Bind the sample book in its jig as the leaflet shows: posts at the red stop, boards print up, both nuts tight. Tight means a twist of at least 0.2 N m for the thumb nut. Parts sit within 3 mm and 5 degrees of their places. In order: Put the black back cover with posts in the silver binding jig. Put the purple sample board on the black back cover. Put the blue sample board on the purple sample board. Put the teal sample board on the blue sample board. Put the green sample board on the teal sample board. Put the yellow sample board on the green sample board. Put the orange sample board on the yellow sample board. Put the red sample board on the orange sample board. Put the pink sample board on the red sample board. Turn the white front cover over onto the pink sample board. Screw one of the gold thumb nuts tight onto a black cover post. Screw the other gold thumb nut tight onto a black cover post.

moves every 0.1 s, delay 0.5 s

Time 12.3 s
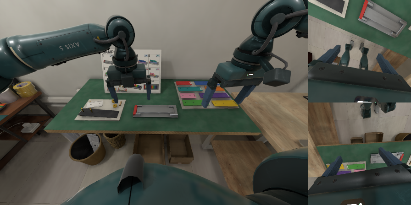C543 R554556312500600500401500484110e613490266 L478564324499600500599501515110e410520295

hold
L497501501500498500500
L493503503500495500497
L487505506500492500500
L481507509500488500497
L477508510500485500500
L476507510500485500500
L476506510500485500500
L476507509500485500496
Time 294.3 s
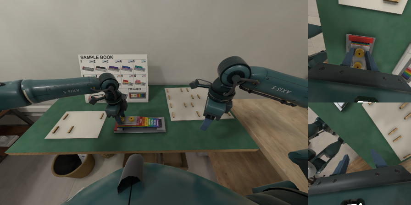C542 R549583315500600500547500588066e617542288 L456604334500600499501501600035e395535294

L500499500500450500500
L499499500500450500500
L499500500500450500500
L500500501500450500500
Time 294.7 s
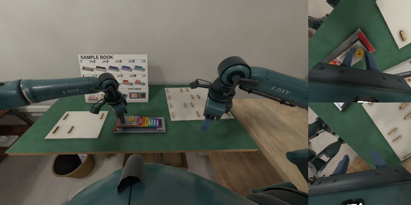C542 R549583315500600500547500588066e617543288 L456604334500600499432501574035e395535294

L500501500500450500500e501498501
L500501500500450500500
L500501500500450500500
L500501500500450500500
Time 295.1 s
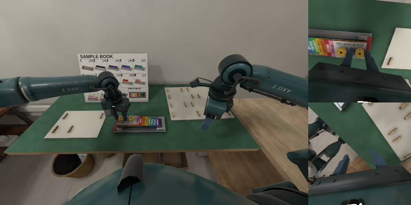C542 R549582315500600500547500588066e617543288 L456602335501600500400501507035e395533294

L500499500500451500500e501496500
Re501501500 L499499500500451500500
L500499500500456500500
L500499499500464500500
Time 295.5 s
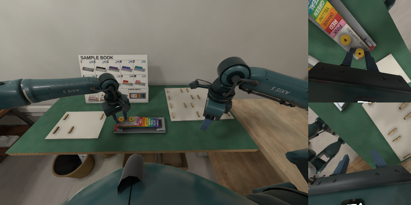C542 R549584315499600500547500588066e617543288 L456604335501600500423501437035e395534294

L500501499499477500500
L499500500500490500500
hold
L500500500500500500500
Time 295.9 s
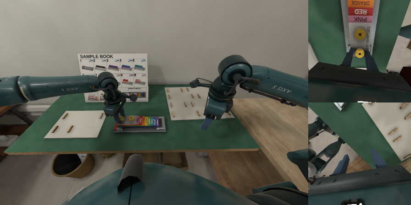C543 R550585314500600500546500589066e619545288 L457606332501600501489501401035e396535290

hold
hold
hold
L501500500500497500500
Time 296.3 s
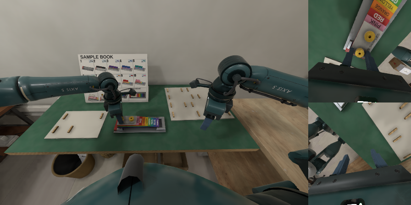C542 R549583315500600500547500588066e617542288 L456603335500600501524501403035e395532294

L501500500500494500496
L501500500500495500500
hold
L500500500500500500496
hold
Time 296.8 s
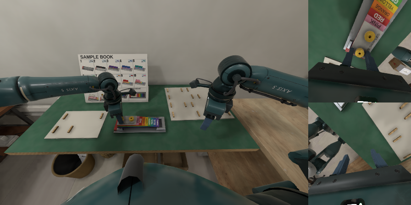C542 R549583315500600500547500588066e617542288 L456603335500600501524501403035e395532294

L500500500500500500496
hold
L500500500500500500496
hold
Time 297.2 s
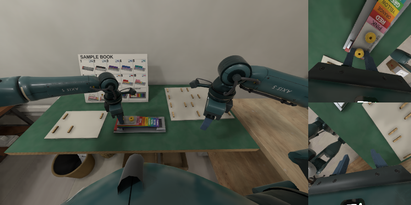C542 R549583315500600500547500588066e617542288 L456603335500600501530501405027e395532294

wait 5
L500500500500511500500
L500500500500525500500
L500500500500537500500
L500500500500545500500
L500500500500549500500
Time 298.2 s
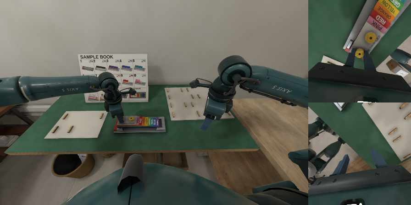C542 R549583315500600500547500588066e617542288 L456603335500600501530500405025e395532294

L500500500500550500500
L501500500500550500500
L501500500500550500500
L501500501500550500500e500498500
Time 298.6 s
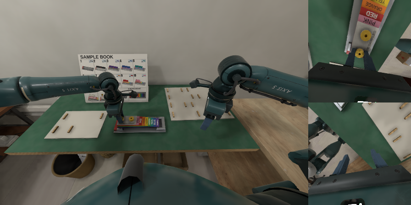C542 R549583315500600500547500588066e617542288 L456603335500600500497500400025e395532294

L501500501500550500500
L501500501500550500500
L502500500500550499500
L502500500500551499500
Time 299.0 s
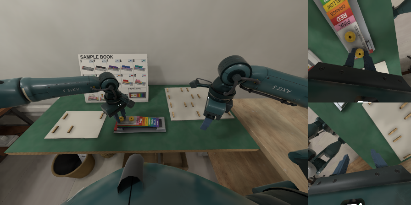C542 R549583315500600500547500588066e617542288 L456603335501600500430500429025e395533294

L502500500500551499500
L502501501500550499500e502498501
L503501501500550499500
L503500500500550499500
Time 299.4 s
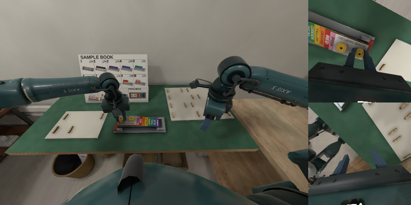C542 R549583315500600500547500588066e617542288 L456604335500600499400500497025e395534294

L503500500500550499500
L503500500500551499500
L503500499500551499500
L502500499500551500500
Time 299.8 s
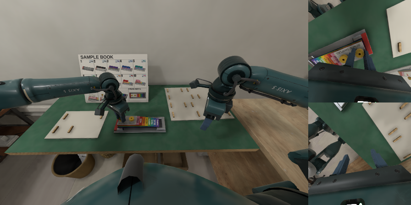C542 R549583315500600500547500588066e617543288 L456603335500600499426501567025e395534294

L501500499500550500500e500498500
L500500500500550500500
L500500500500551500500
L500500501500550500506
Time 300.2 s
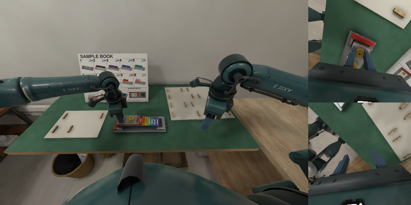C543 R550585314500600500546500589066e619545288 L457606332499600499480501598025e397536290

L500500501500550500500
L501500501500550499500e500498500
L501500501500550499500
L501500501500550499500
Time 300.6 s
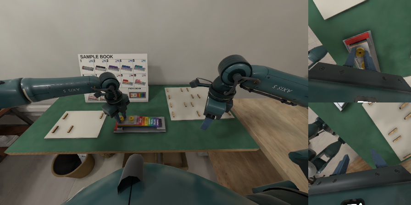C542 R549582315500600500547500588066e617542288 L457603334499600499563501577026e395534294

L502500500500549500500
L502500500500541500500
L502500500500530500506
L502500500500517499500
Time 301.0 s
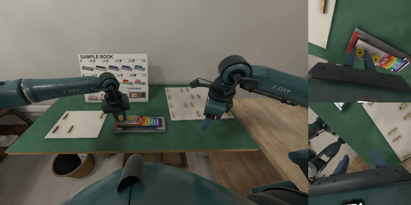C542 R549582315500600500547500588066e617542288 L456603334499600500599501513025e395534294

hold
L501500499
hold
hold
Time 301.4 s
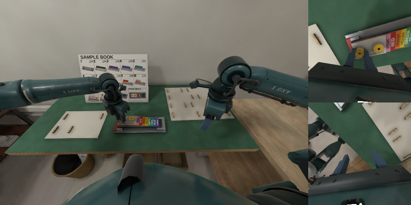C542 R549583315500600500547500588066e617542288 L456604335499600500584501446026e395535294

hold
hold
L501500499500500500515
L501500499500500500508
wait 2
L499500500500494500500
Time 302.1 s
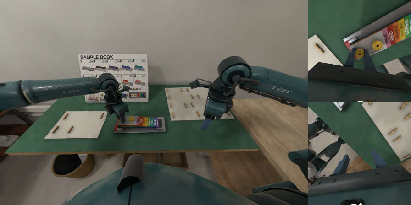C542 R549583315500600500547500588066e617542288 L456604335500600501575501434025e395535294

L499500500500485500500
L500500500500474500500
L500500500500464500500e502497501
L500500500500458500500
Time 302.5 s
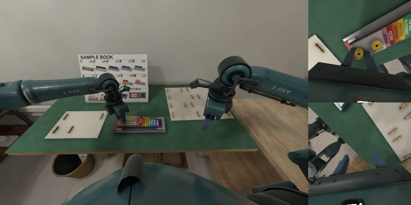C542 R549583315500600500547500588066e617542288 L456604335500600501575501434033e395535294

L501499500500457500500
L501499500500457500500
L500501500500457500500
L500501501500461500500
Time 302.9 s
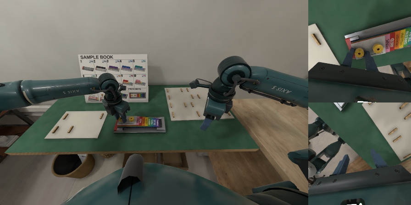C542 R549583315500600500547500588066e617542288 L456604334499600501591501458033e394535294

L500500501500470500500
L500499500500480500500
L500499500500491500500
hold
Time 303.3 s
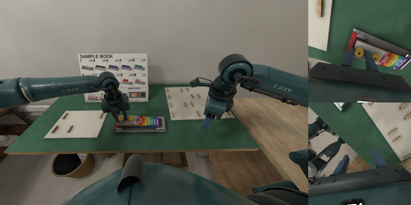C543 R550585314500600500546500589066e619545288 L457606331499600500597501524033e396537290

hold
hold
hold
hold
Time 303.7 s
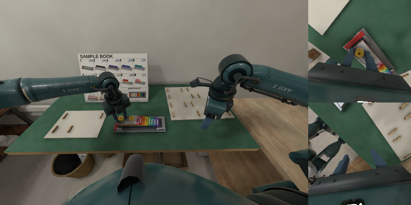C543 R550585314500600500546500589066e619545288 L457606331499600499580501560033e397537290

L499501501500500500467
hold
hold
hold
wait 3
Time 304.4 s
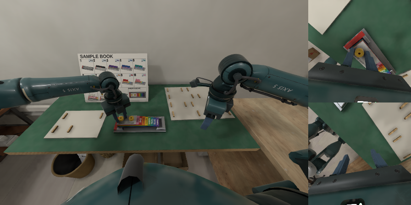C543 R550585314500600500546500589066e619545288 L457606332499600500580501560028e396537290

hold
L501500500500503500500
L501500500500507500500
L500500500500511499500
L500500500500513499500
L500500500500514500500
L500500500500514500500
L500500500500514500500
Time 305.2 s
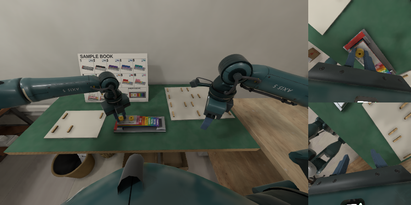C543 R550585314500600500546500589066e619545288 L457606332499600499580501560024e397537290

L500500500500515500500
L500500500500515500500
L500499500500514500500
L500499500500514500500
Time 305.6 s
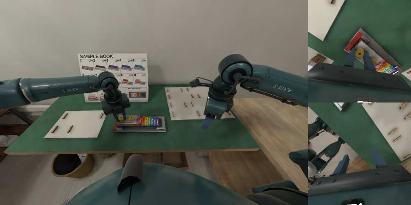C543 R550585314500600500546500589066e619545288 L457606332499600500589501545024e396537290

L500499500500514500500
L500500500500512500500
L500500500500509500500
L500500499500505500500
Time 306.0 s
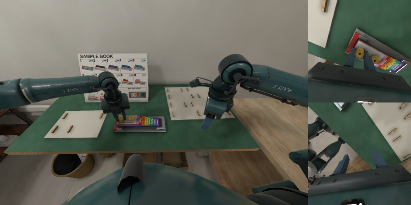C543 R550585314500600500546500589066e619545288 L457606332499600500597501525025e396537290

hold
L500500500500501500500
hold
hold
